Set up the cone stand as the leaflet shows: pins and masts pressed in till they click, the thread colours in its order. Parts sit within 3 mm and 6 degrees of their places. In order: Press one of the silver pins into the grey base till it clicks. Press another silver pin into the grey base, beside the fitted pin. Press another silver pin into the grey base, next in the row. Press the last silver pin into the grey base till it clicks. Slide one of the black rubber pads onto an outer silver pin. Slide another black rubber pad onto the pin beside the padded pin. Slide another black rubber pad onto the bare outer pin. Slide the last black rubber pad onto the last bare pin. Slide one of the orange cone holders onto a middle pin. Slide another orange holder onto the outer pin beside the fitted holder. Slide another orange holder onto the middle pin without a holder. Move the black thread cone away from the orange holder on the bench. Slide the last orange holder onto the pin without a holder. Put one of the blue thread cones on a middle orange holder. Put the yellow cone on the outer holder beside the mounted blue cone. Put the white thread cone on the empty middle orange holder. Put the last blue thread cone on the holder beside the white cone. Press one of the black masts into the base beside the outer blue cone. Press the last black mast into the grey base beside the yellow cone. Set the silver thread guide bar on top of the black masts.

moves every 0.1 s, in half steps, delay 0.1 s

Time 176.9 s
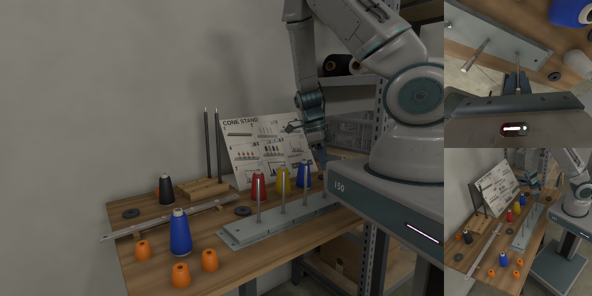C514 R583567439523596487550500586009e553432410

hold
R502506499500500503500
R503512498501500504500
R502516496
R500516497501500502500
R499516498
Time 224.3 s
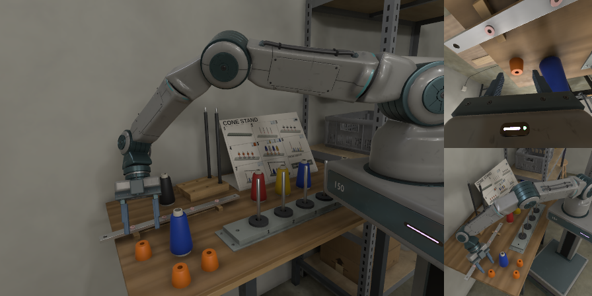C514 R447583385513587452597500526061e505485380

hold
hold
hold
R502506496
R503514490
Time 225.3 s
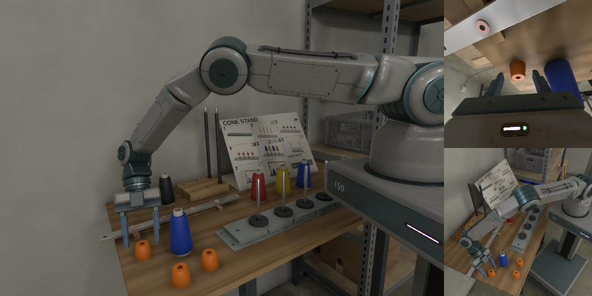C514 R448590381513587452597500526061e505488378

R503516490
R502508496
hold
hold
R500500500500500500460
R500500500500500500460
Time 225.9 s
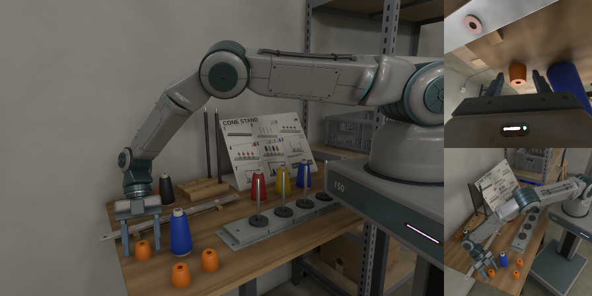C514 R448593379513587452597500526061e504490377

R500500500500500500460
R500500500500500500490
R500498500500500500490
R500486500500500500490
R501472502
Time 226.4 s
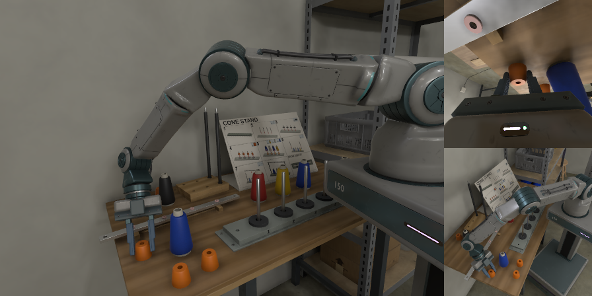C514 R448593379513587452597500526036e504490377

R504460509e507470492
R508454514
R508460514502502499500
R507472512
R506486508500500500500
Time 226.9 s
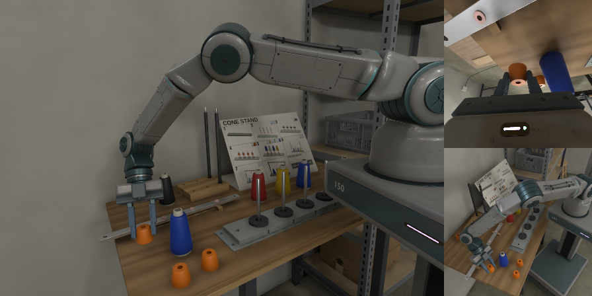C514 R450583381512587452597500525036e506482376

hold
hold
hold
R505488506
R511474514
R524452529
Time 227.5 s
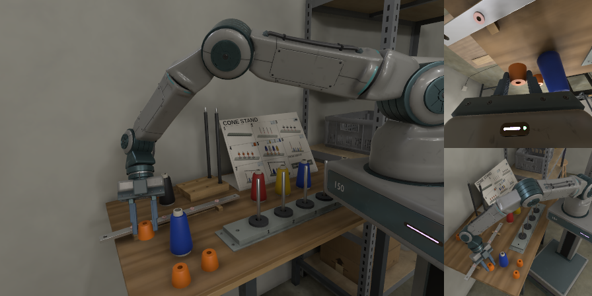C514 R450581383512587452597500525036e506480377

R537436540503502500500
R552428546
R565430546
R579440546
R588450541e538434504
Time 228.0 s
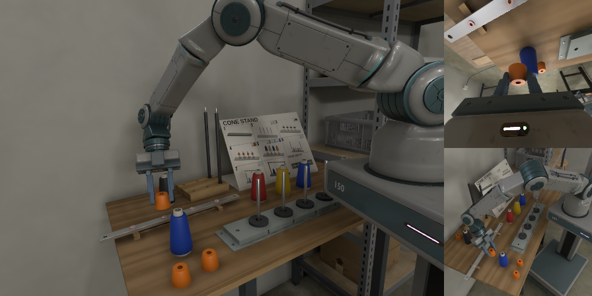C514 R462565393511588453597501524036e513463379

R593460538
R598468537499498498500
R600474537
R602478536
R604482535
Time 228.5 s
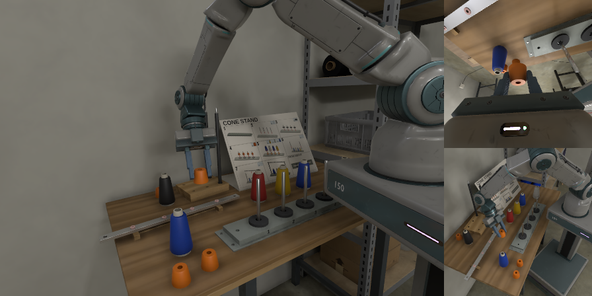C514 R487555403511587453597501524036e525446382

R604486535
R602490536
R603494538499498498500e529478518
R605498536
R602502536
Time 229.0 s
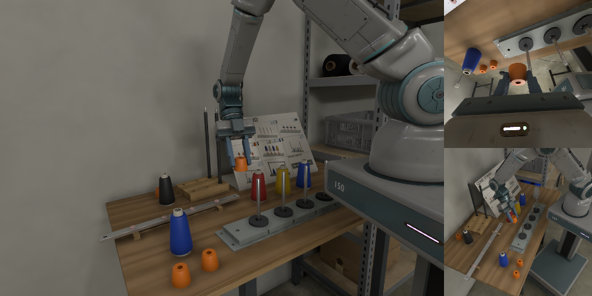C514 R515551413512587452597501525036e535436387

R595504534
R583506528499500498500
R563508520
R541506514
R520504507
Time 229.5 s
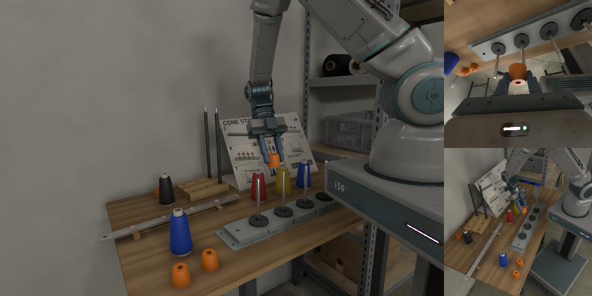C514 R539553421512587451597500525036e541434395

hold
R500500500
hold
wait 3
R503500490
R506500478
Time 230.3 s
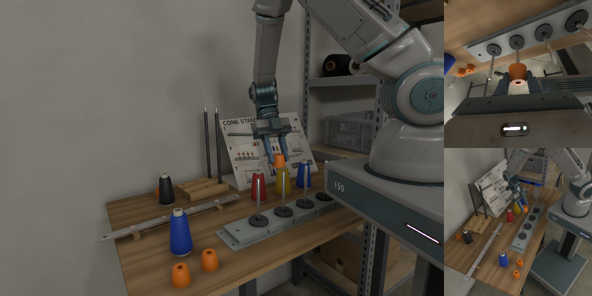C514 R541553422513587452597500525036e541434396

R508502471
R508502471
R505504476
R504506482
R503506490
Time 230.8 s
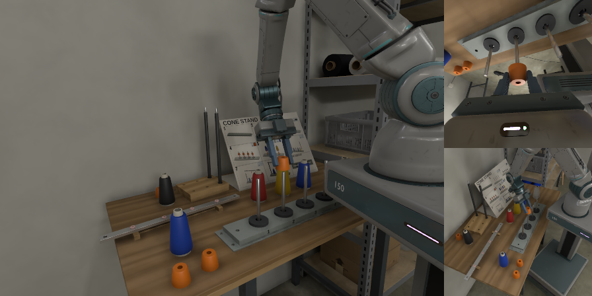C514 R543554415513587452597500525036e543432393

R502508499
R501514502
R500522500
R500540500
R500560500
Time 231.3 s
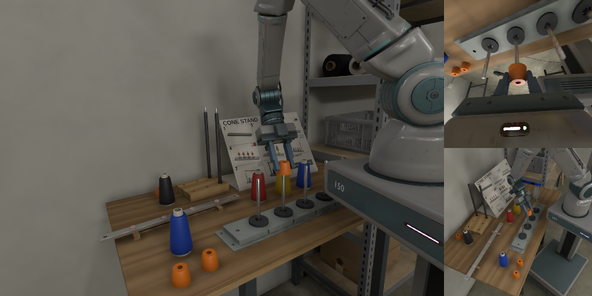C514 R543557414513587452597500525036e541434394

R498576501e454556535
R498584501e453564538
R500580500e462562539
R501570502e471554534
R501552502
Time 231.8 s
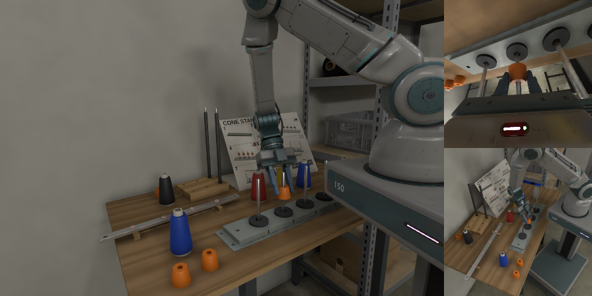C514 R543577414513586451597500525035e530448403

R500534500
R500518500
hold
R500502500
hold
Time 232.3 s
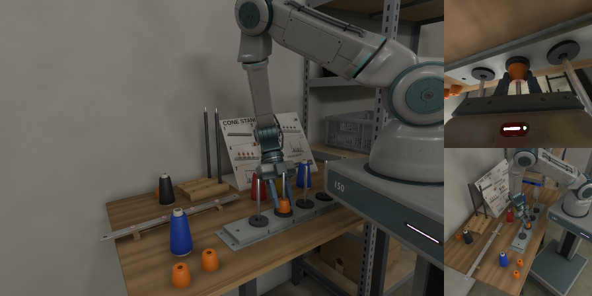C514 R543586414513587452597500525035e526455408

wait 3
R502500499
R502504499
R500506500500500500526
R500504500
hold
hold
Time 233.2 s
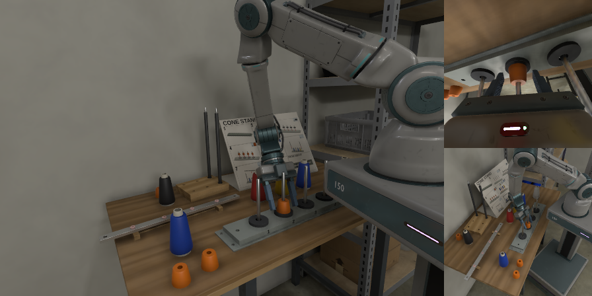C514 R543587414513587452597500525062e526456408

R501498502
R499488508
R495472516
R487452522
R478434527500498500500
R468418524500492500500
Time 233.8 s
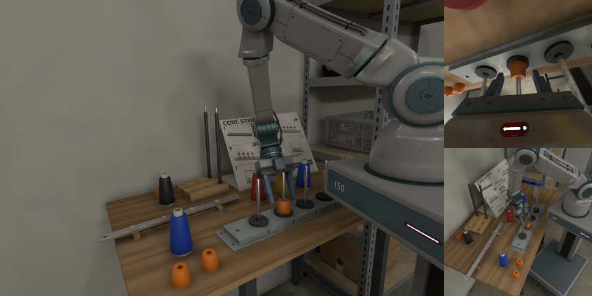C514 R542581417513587452597500525062e528452406

R458410514500488500500
R447414492500482500500
R439424468499476498500
R435444446499470498500
R433462430498466501500e498484431
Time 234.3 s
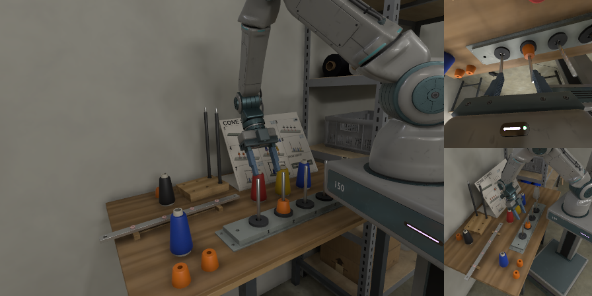C514 R530559418519587454593500538062e534439393

R436480421498464501500
R438494414499464498500
R441504414499464498500
R441514414500462500500
R440522417500462500500
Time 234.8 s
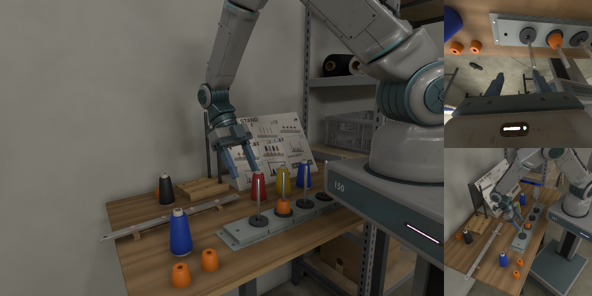C514 R513554397533586462575500566062e532437376

R438530421498462501500
R439540426498462501500
R440546430500462500500
R437552432500464500500
R433554438498464501500
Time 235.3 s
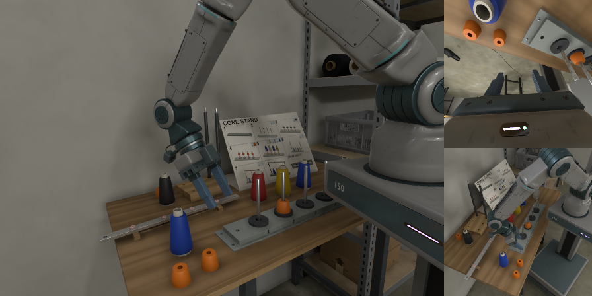C514 R496562376545586477547500588062e523448363

R431556442498464501500
R430556447500466500500
R432552453500468500500
R436548465500468503500
R452538479500472503500
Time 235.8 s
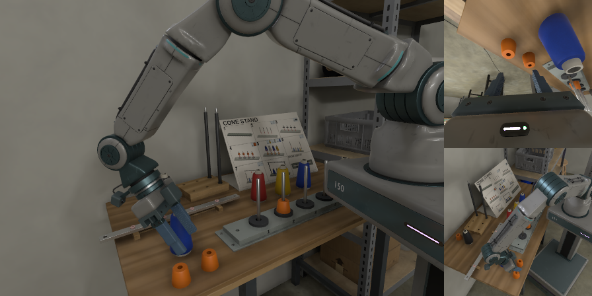C514 R478577361551586492516500599062e512468353

R467524490500480503500
R483512498
hold
R501500502500500500500
hold
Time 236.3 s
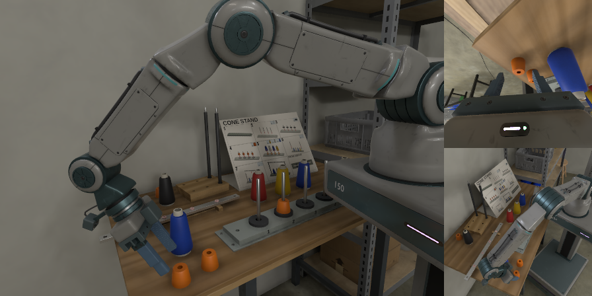C514 R470583357550587500501500600062e509478351

hold
R504506502
R508512501e501504492
R514522502
R518530501
R521534502
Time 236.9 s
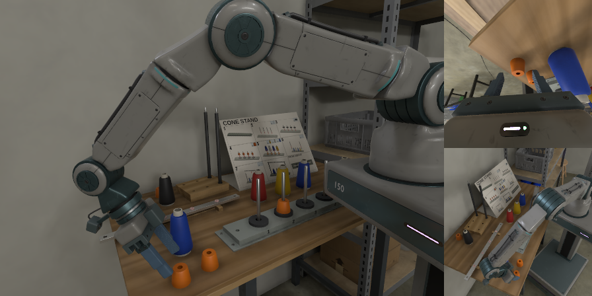C514 R471585358550587500501500600062e509479350

R520532500
R516526498
R510518500
R506508501
hold
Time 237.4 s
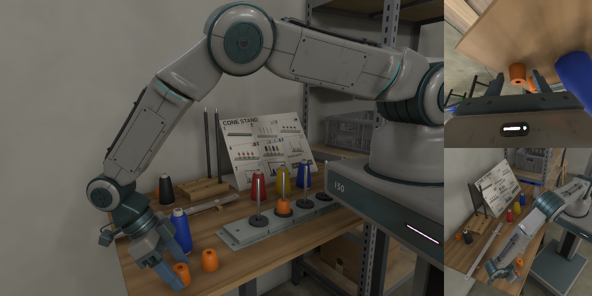C514 R476593358550587500500500600062e508481349

hold
R500500500500500500460
R500500500500500500460
R500500500500500500460
R500500500500500500464
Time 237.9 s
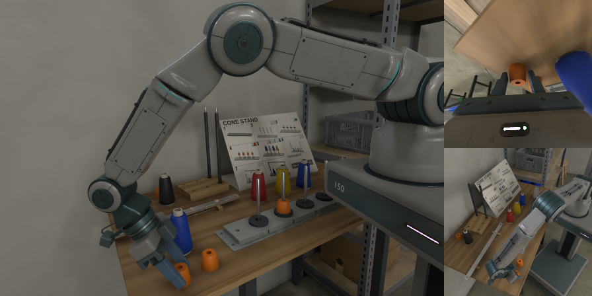C514 R476593358550587500500500600036e508481349

R500498500
R500486500
R501472502
R506460508
R511456514
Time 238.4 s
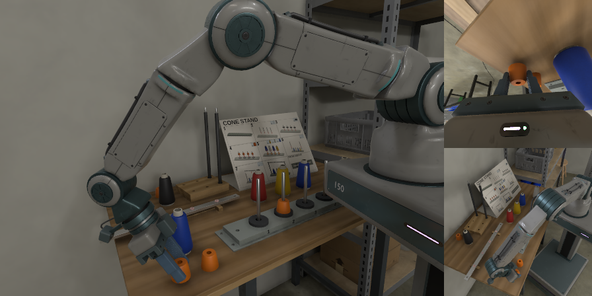C514 R476589358550587500500500600036e509479349

R515462516
R514474515
R507486510
hold
hold
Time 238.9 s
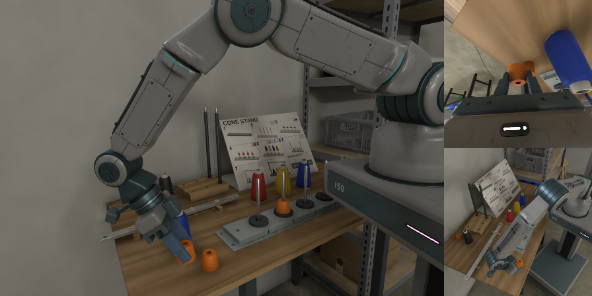C514 R479582362550587500500500600036e512470351

hold
R509492508
R517482520
R534466539
R548456557
R559450568
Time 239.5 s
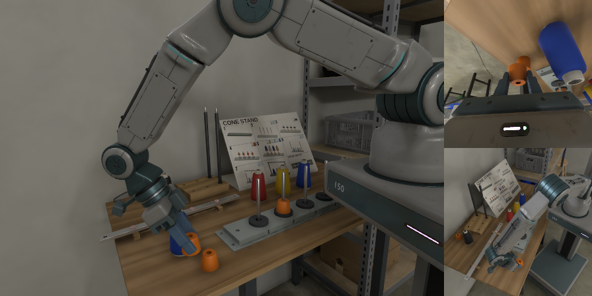C514 R483579366550587500500500600036e514465352

R562450573500500500500
R565452574
R566452575e534446525
R564452575
R562452573
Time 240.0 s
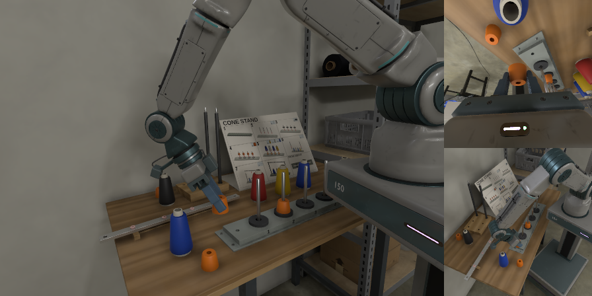C514 R500566385549587499500500600036e523448361

R560454570
R554460562
R541470544
R526480528
R514488515
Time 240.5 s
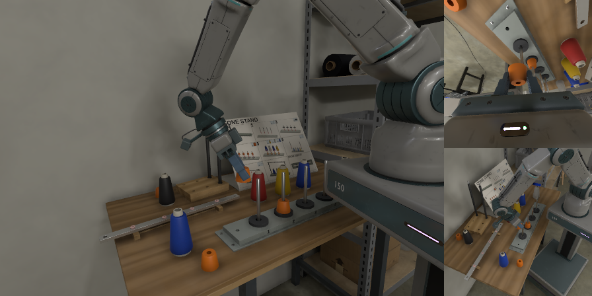C514 R515555402550587499501500600036e532438368

hold
R500500500
hold
hold
hold
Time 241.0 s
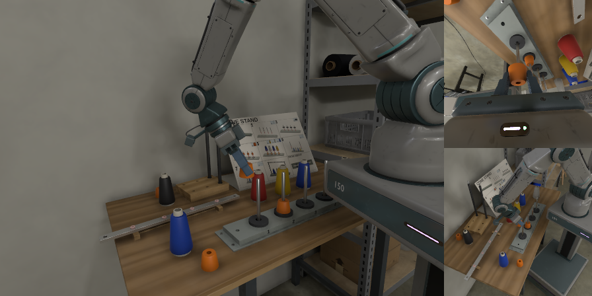C514 R517553404550587500500500600036e533436369

hold
R510500500
R521500502
R528502501
R530502503
R524504502
R517506502
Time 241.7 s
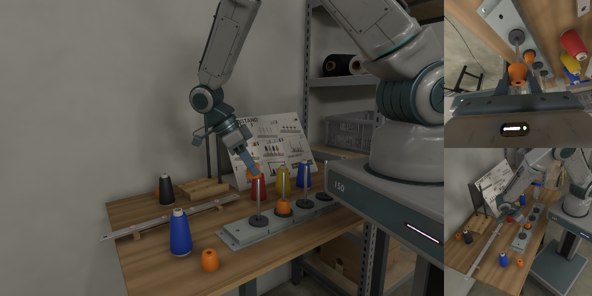C514 R522554404550587500500500600036e535435369

R508506501
R503508500
R502514499
R500524500
R500542500
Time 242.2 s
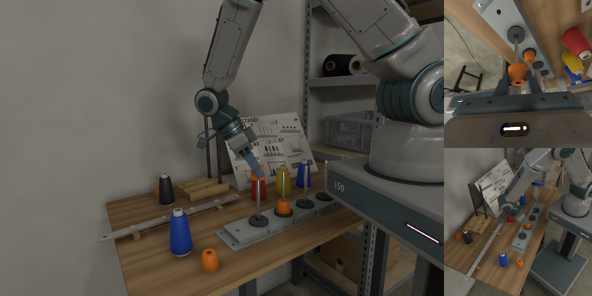C514 R525556405550587500500500600036e534435369

R500558500
R500574500
R499584498
R500582500
R497570500
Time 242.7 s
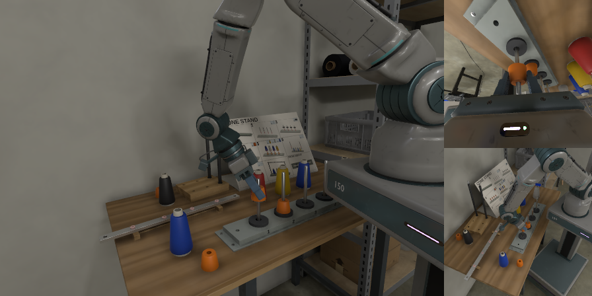C514 R524573404550586500500500600036e523446372

R498552501
R500534500e483528500
R502518499
R500508500
R500502500
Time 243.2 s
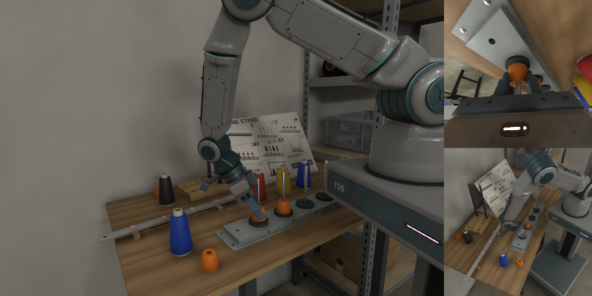C514 R524586404550587500500500600036e517456373

hold
hold
hold
R501502502
R501504502
R500508500500500500526
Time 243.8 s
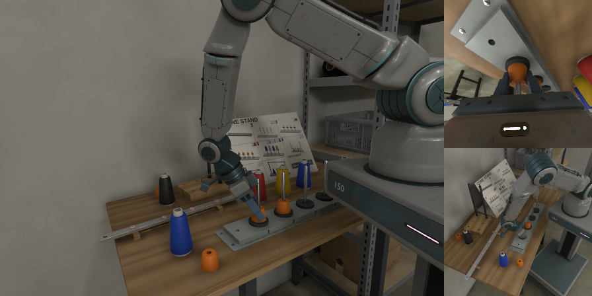C514 R524586405550587500500500600036e517456373

hold
hold
hold
R498496501
R493486500
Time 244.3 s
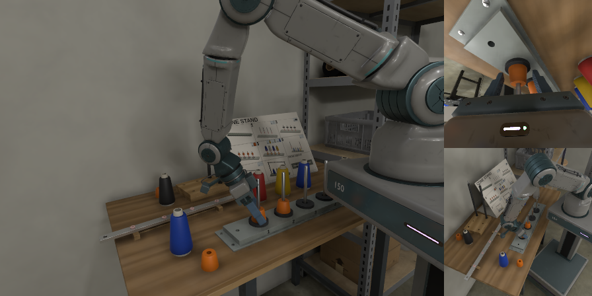C514 R524587405550587500500500600062e516457373

R483474498
R470464490500494500500
R457460480500484500500
R443470458500470500500
R432484436498460501500
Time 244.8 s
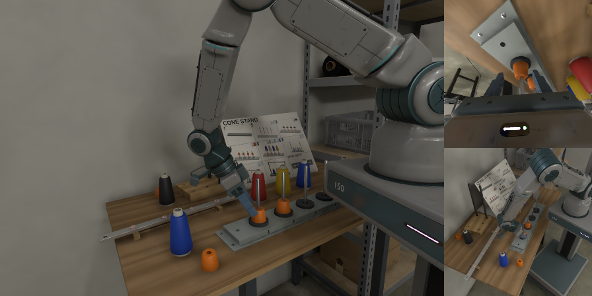C514 R516579402549587504492500600062e519453370

R430494423498454501500
R432500419500452500500
R434508415500454500500
R434514415500456500500
R438520421500458500500
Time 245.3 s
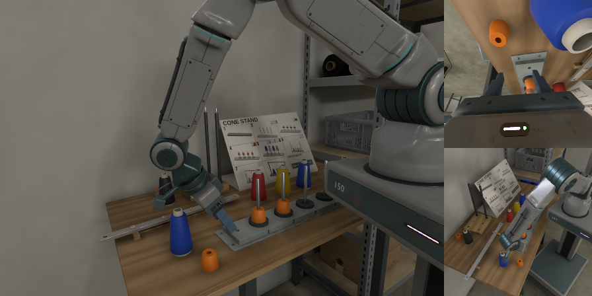C514 R498579380543587524452500588062e520455352

R446522431500462500500
R459518448500472500500e498530454
R472512466500480500500e499522468
R485506484
hold
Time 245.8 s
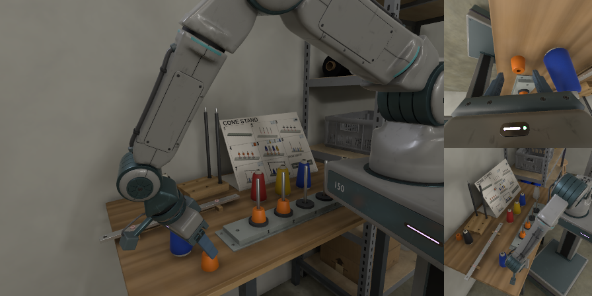C514 R486583365536587535430501571062e519463340

R500500503501500502500
hold
R500500500
hold
hold
R502506503
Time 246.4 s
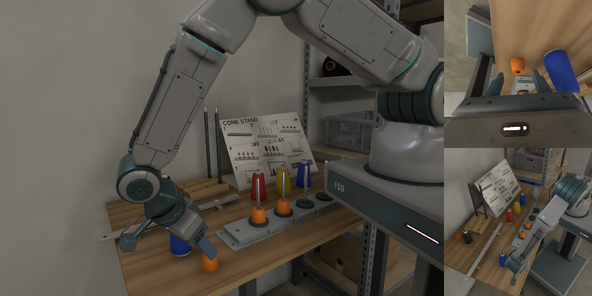C514 R486583365535587535430500571062e519463339

R505514506
R508524511
R512530513
R514534515
R514532515
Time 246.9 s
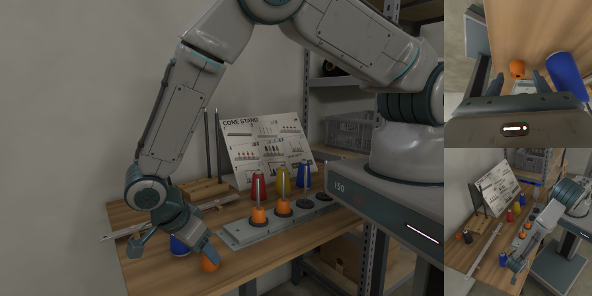C514 R488589368535587535430500571062e517466339

R511526512
R508518507
R504508502
hold
hold
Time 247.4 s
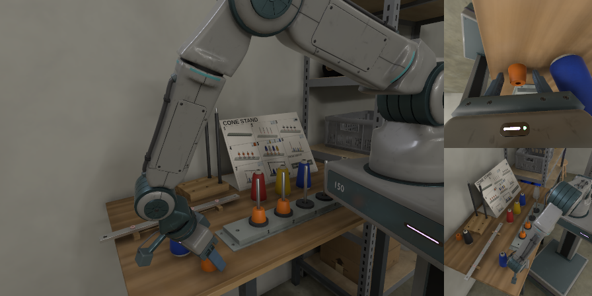C514 R490594370535587535430500571062e515469340

R500500500500500500460
R500500500500500500460
R500500500500500500460
R500500500500500500490
R500498500500500500490
R500486500500500500490
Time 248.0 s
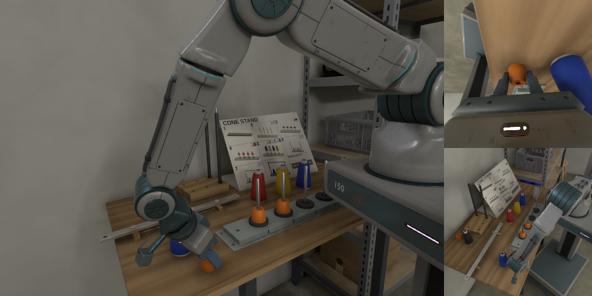C514 R490594370535587535430500571038e515469340

R501472502
R504462505500502500500
R508460507
R508464507499504498500
R509474506500504497500
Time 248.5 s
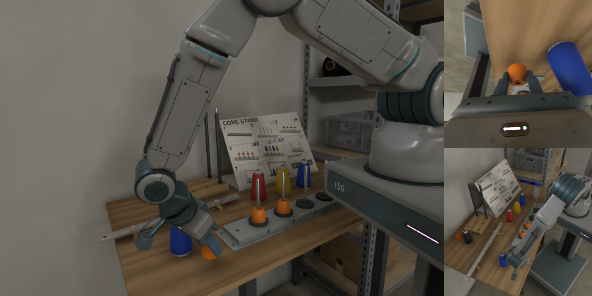C514 R491585371536587535430500572038e518463341

R505488504
R501496502500502500500
hold
hold
R506488505500502500500
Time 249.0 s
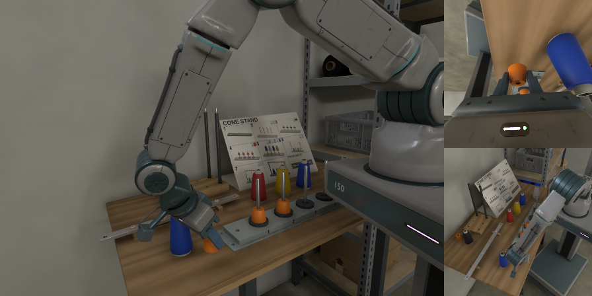C514 R492583371537586534432500573038e519460342

R515470514502508499500
R530446527502518499500
R546430541502526499500
R558422551502532499500
R565422554502536496500
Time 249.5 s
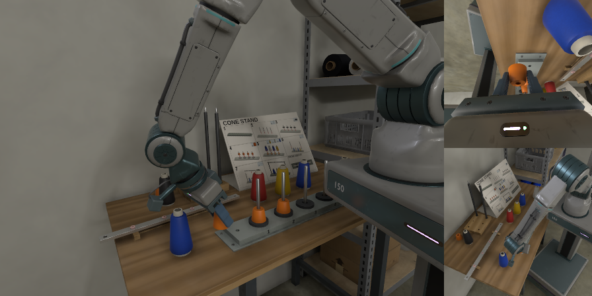C514 R500571378542586529444500583038e524451346

R570428557502540496500
R573436560502544496500e537450542
R575444564500550497500e535456546
R576454565499552498500
R579466568500556500500
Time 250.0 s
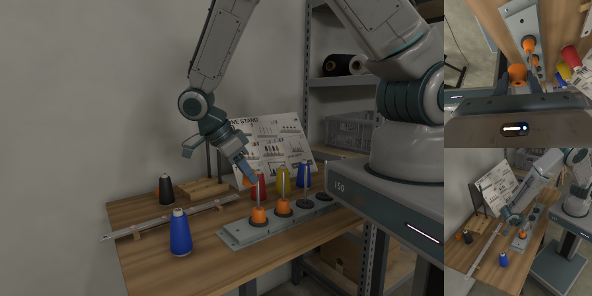C514 R520553394552585510482500598038e534436359

R581478572500558500500
R580490573500558500500
R576496575501558502500
R575502576501556502500
R573508578501554502500
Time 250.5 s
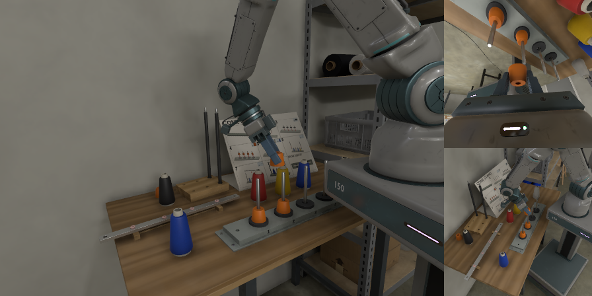C514 R541549414548586482535500594038e540430376

R570514573503550500500
R564516565503546500500
R549514548501534502500
R531512532501520502500
R515506514503510500500
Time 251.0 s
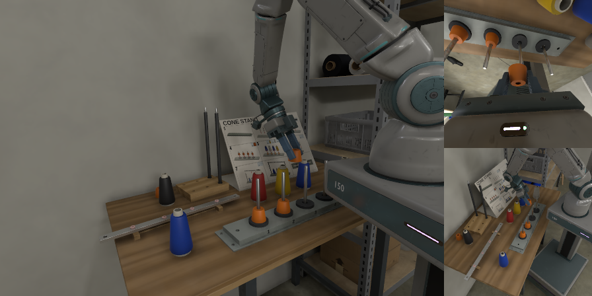C514 R557553431536586465569501572038e541434395

Re494504499
R500500500500500500500
hold
hold
hold
